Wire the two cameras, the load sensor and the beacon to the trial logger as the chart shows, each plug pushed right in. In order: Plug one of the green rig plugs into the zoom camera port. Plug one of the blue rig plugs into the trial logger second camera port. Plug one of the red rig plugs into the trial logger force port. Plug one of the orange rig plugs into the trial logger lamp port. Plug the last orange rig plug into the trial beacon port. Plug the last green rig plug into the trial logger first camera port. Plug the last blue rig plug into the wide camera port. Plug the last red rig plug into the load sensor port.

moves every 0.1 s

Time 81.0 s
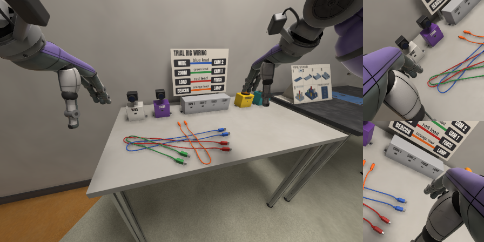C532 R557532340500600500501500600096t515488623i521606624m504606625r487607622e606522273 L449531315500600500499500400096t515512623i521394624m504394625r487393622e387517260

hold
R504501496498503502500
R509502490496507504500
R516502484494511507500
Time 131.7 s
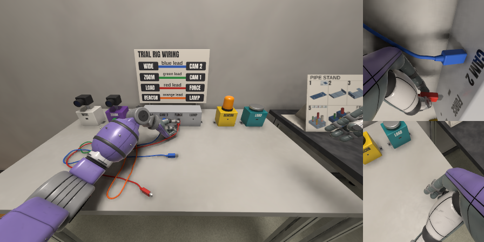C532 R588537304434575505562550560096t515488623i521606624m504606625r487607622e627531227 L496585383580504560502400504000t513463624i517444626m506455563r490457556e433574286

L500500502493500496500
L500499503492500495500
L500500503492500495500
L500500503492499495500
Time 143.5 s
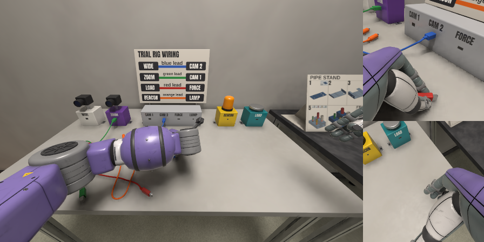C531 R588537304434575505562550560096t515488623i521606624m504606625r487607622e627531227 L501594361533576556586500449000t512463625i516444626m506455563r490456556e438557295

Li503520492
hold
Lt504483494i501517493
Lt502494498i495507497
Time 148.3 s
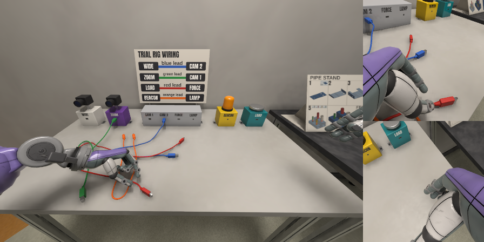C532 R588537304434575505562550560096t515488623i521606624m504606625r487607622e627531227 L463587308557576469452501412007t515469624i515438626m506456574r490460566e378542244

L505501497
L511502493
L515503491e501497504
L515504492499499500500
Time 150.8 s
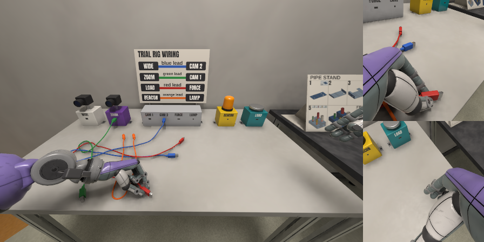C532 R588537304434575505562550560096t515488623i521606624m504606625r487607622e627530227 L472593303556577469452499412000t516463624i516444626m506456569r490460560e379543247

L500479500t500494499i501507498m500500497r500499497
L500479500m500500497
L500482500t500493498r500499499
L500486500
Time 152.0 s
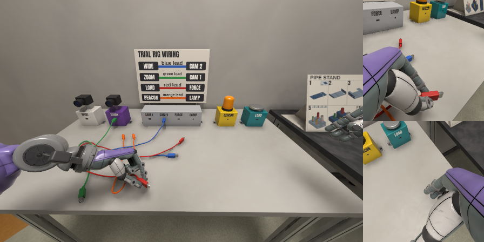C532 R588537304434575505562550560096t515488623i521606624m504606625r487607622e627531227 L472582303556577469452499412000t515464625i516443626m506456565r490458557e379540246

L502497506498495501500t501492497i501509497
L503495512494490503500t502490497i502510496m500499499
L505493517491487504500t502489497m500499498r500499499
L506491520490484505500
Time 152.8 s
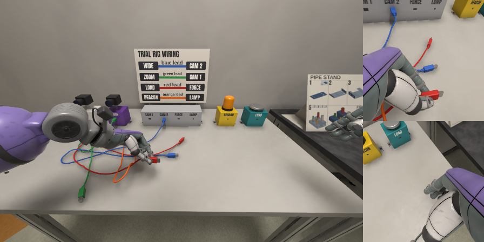C532 R588537304434575505562550560096t515488623i521606624m504606625r487607622e627530228 L476575319561574472493469405000t516463624i517444626m506455563r490457556e386535261

L508490530484477501500t502482493i503518492
L508490530483477500500t502480492i504520491
L508491530483477498500t502478491i504522490
L508494530483477497500
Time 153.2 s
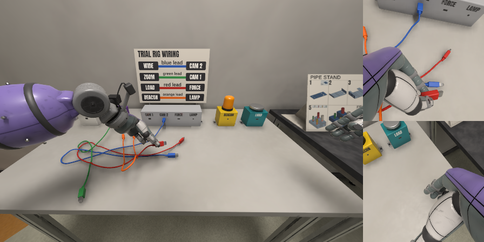C532 R588537304434575505562550560096t515488623i521606624m504606625r487607622e627530228 L479571330569568475520449416000t516463624i516444625m506455563r490457556e394532273

L508496531484477495500r500500499
L509498531485477494500e521495519
L508502531485477493500e520496517
L508505531486477491500
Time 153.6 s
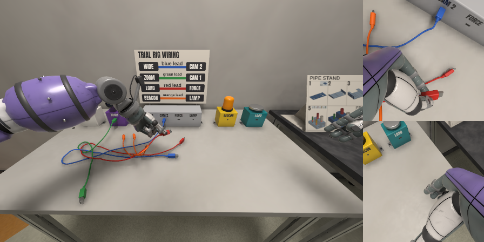C531 R588538304434575505562550560096t515488623i521606624m504606625r487607622e627531227 L484570345582556487541427445000t516463624i516444625m506455563r490457555e403532282

L508509530486476490500
L509509529488477489500
L509512528489477488500
L508514528489477486500
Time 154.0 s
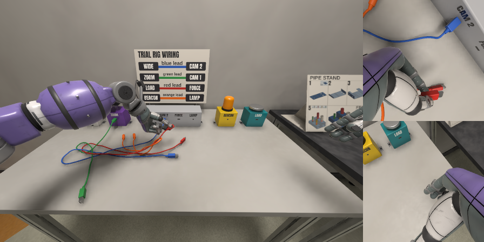C532 R588538304434575505562550560096t515488623i521606624m504606625r487607622e627531227 L487573357590543504542414471000t516463624i516444625m506455563r490457555e410535287

L508516528490477485500
L509516528492477485500
L509515526494477485500
L509516526495477484500e509513504
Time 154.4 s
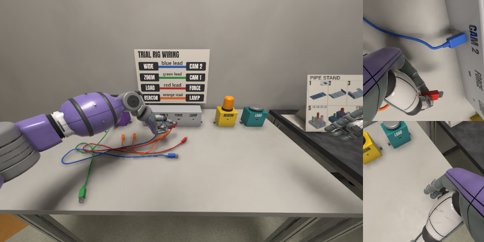C532 R588538304434575505562550560096t515488623i521606624m504606625r487607622e627531227 L491579369592525530528404495000t516463624i516444625m506455563r490457555e416542290

L508515523497479485500e508513503
L507513521498482487500
L507510516499486489500
L505509512500489492500
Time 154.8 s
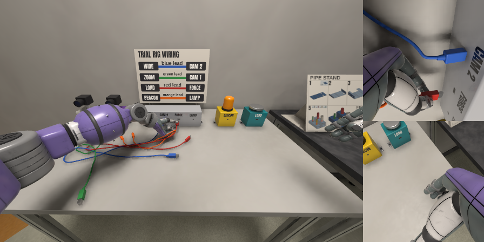C532 R588537304434575505562550560096t515488623i521606624m504606625r487607622e627531227 L494584380584509554507400506000t516463624i516444625m506455563r490457555e420548291

L503505507500493495500t501485495i503516494
Lt500491497i501510496
hold
Li500511496
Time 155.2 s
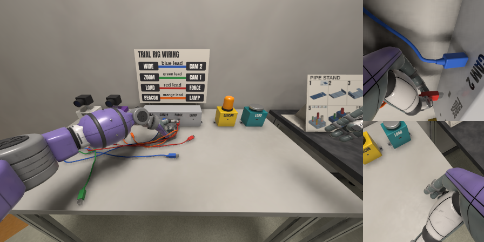C532 R588537304434575505562550560096t515488623i521606624m504606625r487607622e627531227 L495585383579504561500400506000t515463624i516443625m506455563r490457555e420549291

Lt501490497
hold
hold
hold
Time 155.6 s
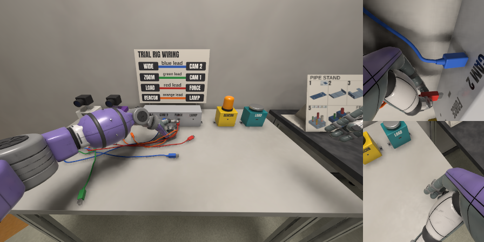C532 R588538304434575505562550560096t515488623i521606624m504606625r487607622e627531227 L495585383579504561500400506000t515464624i516443625m506455563r490457555e420549291

L501499505497500499500
L502499508493500498500
L503499507
L502500505
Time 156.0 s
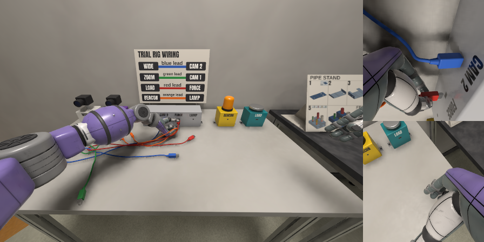C532 R588538304434575505562550560096t515488623i521606624m504606625r487607622e627531227 L496585385579506561499401512000t515464624i516443625m506455563r490457555e424549293

L501500504
L500500504
L500500504500499500500
L500500504
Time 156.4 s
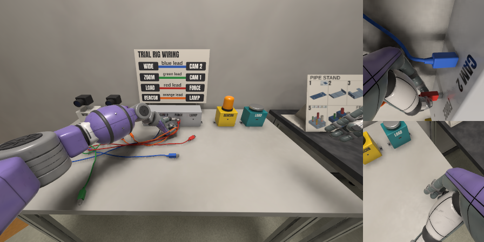C532 R588537304434575505562550560096t515488623i521606624m504606625r487607622e627531227 L496585387579506561498401512000t514463624i516443625m506455563r490457555e426550293

Lt502489497i502512496
Lt502487496i502515495
Lt503485495i503517494
Lt503482493i504520492
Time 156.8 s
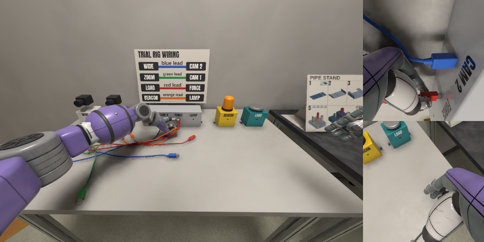C531 R588537304434575505562550560096t515488623i521606624m504606625r487607622e627531227 L496585387579506561498401512000t514463624i516443626m506455563r490457555e426550294

L501499502t504477490i505525488
L501498504t505469485i504533482r500500501
L501495505
L501495506i505533481
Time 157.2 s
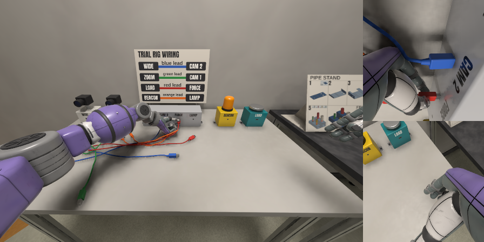C532 R588537304434575505562550560096t515488623i521606624m504606625r487607622e627531227 L496585388579507561499401513000t511461623i517444626m506455563r490457556e427550294

L501495507t508469485
L502494508
L502494509
L502493510
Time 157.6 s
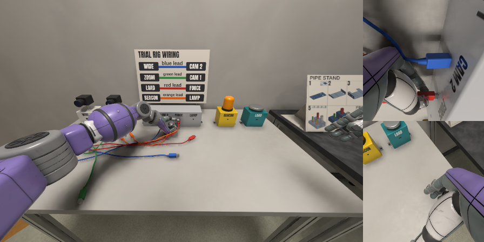C531 R588537304434575505562550560096t515488623i521606624m504606625r487607622e627531228 L496585389579507561499401514000t509459622i516442626m506455563r490457556e429549295

L502493511
L502493512
L503494512
hold
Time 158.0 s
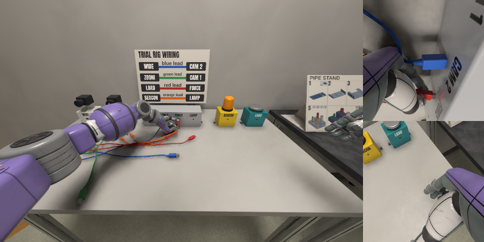C531 R588537304434575505562550560096t515488623i521606624m504606625r487607622e627531228 L495585390579508561499401514000t507455621i516439627m506455563r490457556e431550295

Lt511476488i507538480r500500499
hold
hold
hold
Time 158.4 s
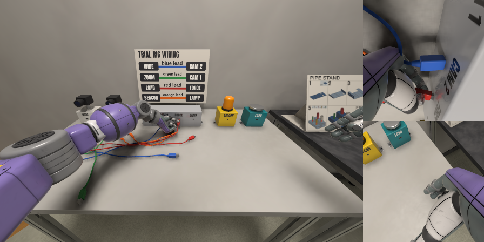C531 R588537304434575505562550560096t515488623i521606624m504606625r487607622e627531228 L495585391579508561499401514000t506453620i516439627m506455563r490457555e431550295

L504492505
L503495495t512483492i506534484
L503499484t511486495i505531487
L503501481t508487495i504528489
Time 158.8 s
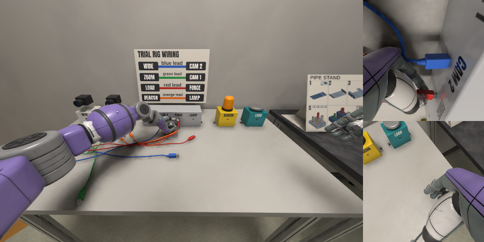C532 R588538304434575505562550560096t515488623i521606624m504606625r487607622e627530227 L496585387578506562498401513000t509457622i516440627m506455563r490457555e427550293

L501501485t506486495i503523491e485496495
L499501493t508486495i502518493
Lt509492498i501511496
Lt509496500i501508498
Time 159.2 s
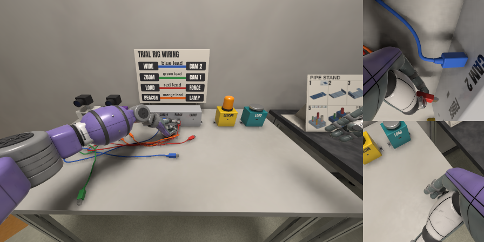C532 R588537304434575505562550560096t515488623i521606624m504606625r487607622e627531227 L496585384579506561498401512000t506459622i516443626m506455563r490457555e423548292

Li501507498r500500501
Lt507493498m500500501
Lt506493498i502511497r500501501
hold
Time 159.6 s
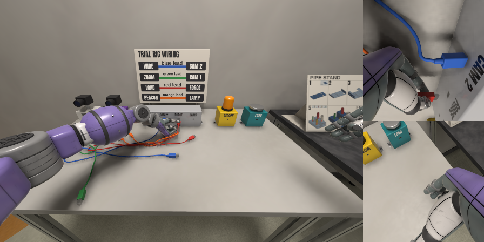C532 R588537304434575505562550560096t515488623i521606624m504606625r487607622e627531227 L496585384579506561498401512000t512462624i516442626m507455563r490457556e423549292

Lm500501501r500501501
hold
Lt503492498r500500501
Lm500500501
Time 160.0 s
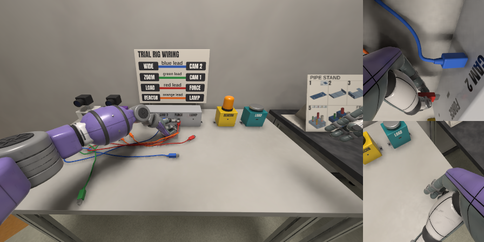C532 R588537304434575505562550560096t515488623i521606624m504606625r487607622e627531227 L496585384579506561498401512000t513463624i516443626m507456564r490458557e423549292

hold
hold
hold
hold
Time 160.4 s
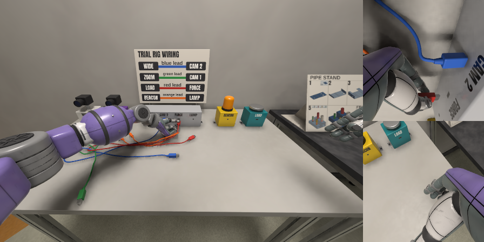C532 R588537304434575505562550560096t515488623i521606624m504606625r487607622e627531227 L496585384579506561498401512000t513463624i516444626m507456565r490458558e423549292

hold
hold
hold
hold
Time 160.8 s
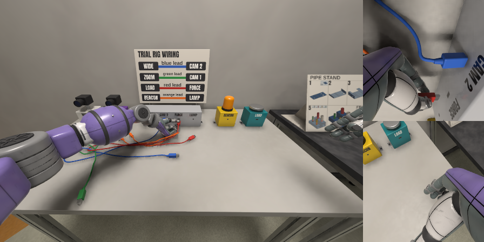C532 R588537304434575505562550560096t515488623i521606624m504606625r487607622e627531227 L496585384579506561498401512000t513463624i516444626m507456565r490458558e423549292

hold
hold
hold
hold
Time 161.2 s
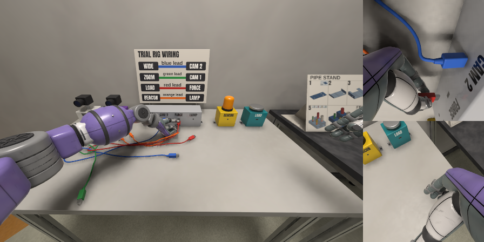C532 R588537304434575505562550560096t515488623i521606624m504606625r487607622e627531227 L496585384579506561498401512000t513463624i516444626m507456565r490458558e423549292

hold
hold
hold
hold
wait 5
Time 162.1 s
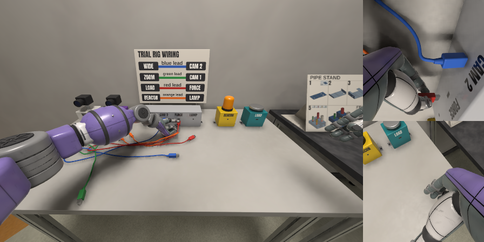C532 R588537304434575505562550560096t515488623i521606624m504606625r487607622e627531227 L496585384579506561498401512000t513463624i517444626m507456565r490458558e423549292

hold
hold
hold
hold
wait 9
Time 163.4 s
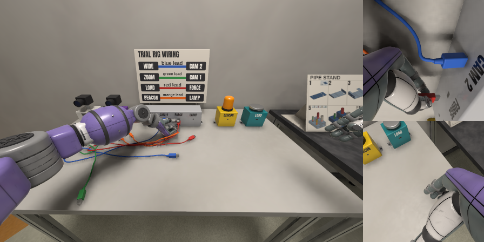C532 R588537304434575505562550560096t515488623i521606624m504606625r487607622e627531227 L496585384579506561498401512000t514463624i517445626m507456565r490458558e423549292

hold
hold
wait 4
L500495497500503505500t502491497i501510496
L500490494500506510500t502489497i501512496m500500499r500500499
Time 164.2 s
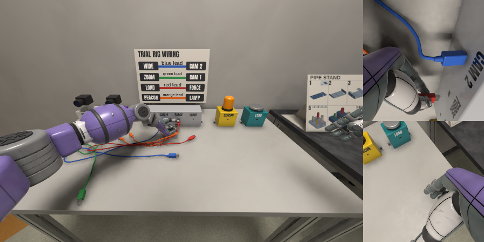C532 R588537304434575505562550560096t515488623i521606624m504606625r487607622e627531227 L496585383580508560501401512000t514463624i516445626m507456565r490458558e423548292

L500485491502510514500t502487496i502513495
L501483488503512517500t502488497i502511496m500499498r500499499
L503482485504514521500r500499499
L507484482506516523500t503487496i502512495
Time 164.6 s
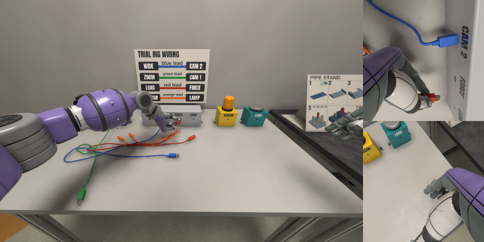C532 R588537304434575505562550560096t515488623i521606624m504606625r487607622e627531227 L496579378584526547526404506000t513462625i516445626m507455563r490457556e423539293

L511487479508517523500t503485495i502515494
L513491478509517523500t503488495i502513495
L515493478510517523500t503485495i502515495e509474502
L515495478511517522500t504483494i503517493
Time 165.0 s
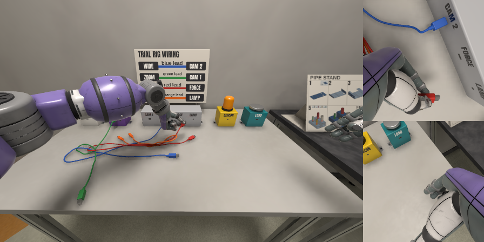C532 R588537304434575505562550560096t515488623i521606624m504606625r487607622e627531227 L502575367580551530558421480000t513462624i516446626m507455563r490457556e425529294

L515496478513517521500t504481493i504519492
L516498478514518520500t504478491i504521490
L516500479515518518500t505476490i505523489
L516502478516518518500
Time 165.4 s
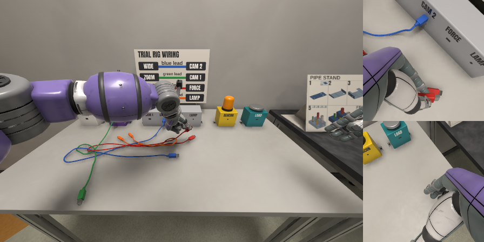C532 R588538304434575505562550560096t515488623i521606624m504606625r487607622e627531227 L508575358570567524568447449000t512462624i516445626m507455563r490457556e428522294

L516504477517518517500
L516507478517518515500
L514511482517517513500e507495501
L511515485517515512500e507500502
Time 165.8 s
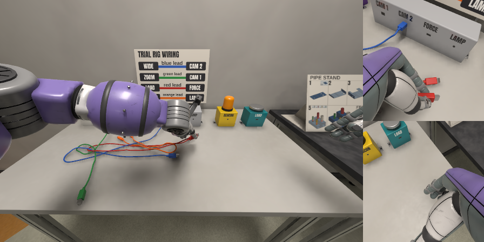C532 R588537304434575505562550560096t515488623i521606624m504606625r487607622e627530227 L514579349560576526560478423000t512463624i516445626m507455563r490457556e431518295

L508516489516513510500e506506503
L504517493513511508500e502515504
L503521495509508505500e500525504
Re500502501 L501525497505504502500t506479492i504521491e497531503
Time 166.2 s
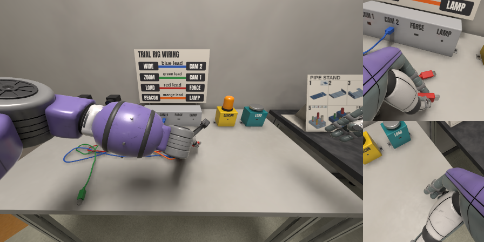C531 R588537304434575505562550560096t515488623i521606624m504606625r487607622e627531227 L516586347556577530550497414000t512463624i516445626m507455563r490457556e432524296

L500524499t505486496i502514495m500500499e497530502
L500519501501500500500t505488497i502512496e500522501
L500514500
L500504500501500500500t504487496
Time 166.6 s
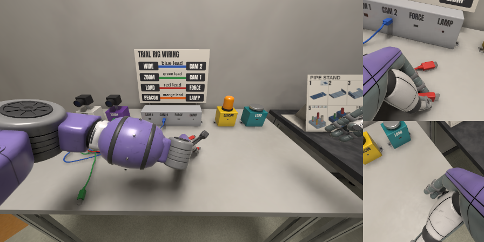C532 R588537304434575505562550560096t515488623i521606624m504606625r487607622e627531227 L516594346556577531549499413000t514464625i516444626m507455562r490457556e432533297

Lt503487496
Lt503485495i503515494
Lt502488496i502513495
Lt500496499i500504499
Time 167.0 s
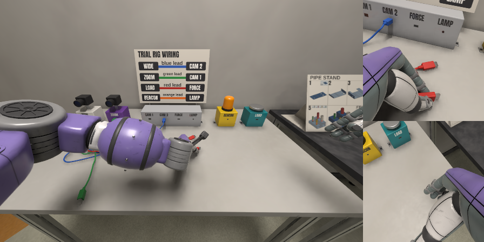C532 R588537304434575505562550560096t515488623i521606624m504606625r487607622e627531227 L516594346556576531549500413000t514464625i516444626m507455562r490457556e432534297

Lt500501500i499499500
L500501500t500501500i500499500
Lt500502500i500498500
Lt500503500i500498500
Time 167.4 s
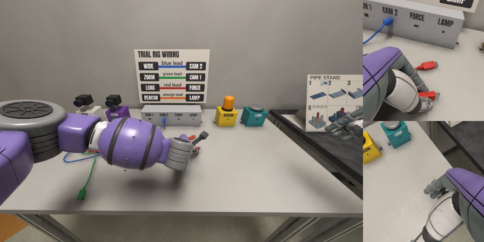C532 R588537304434575505562550560096t515488623i521606624m504606625r487607622e627531227 L516594346556577531549500413002t515465625i516442627m507455562r490457556e432534297

Lt499506500i499495499m500500502r500501501
Lt500511500i499492499r500501505
Lt499511499m500501507r500503507
Lt500509499i500497500m500502508r500502507
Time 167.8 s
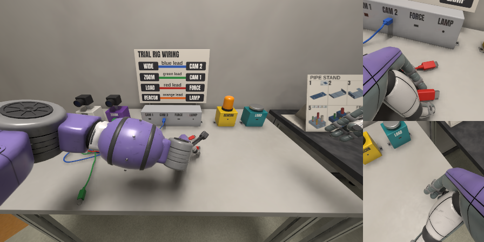C532 R588537304434575505562550560096t515488623i521606624m504606625r487607622e627531227 L516594346556577531549500413014t515473625i515434626m507455565r490459561e432534297

Lr500501505
Lt500499500m499499503
Li500503499m499500503r500500502
Lt501489498i501510497m500500501r500500499
